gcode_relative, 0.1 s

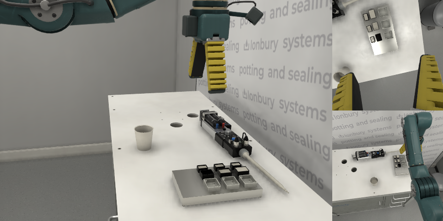R 430 -44 259, 0 0 -100, 0 -100 0, 92. Base. Camera 235 -569 405, 20 92 -34, 98 -21 1

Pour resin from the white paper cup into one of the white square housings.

G91 G1 X-0.1 Y0.0 Z-7.8
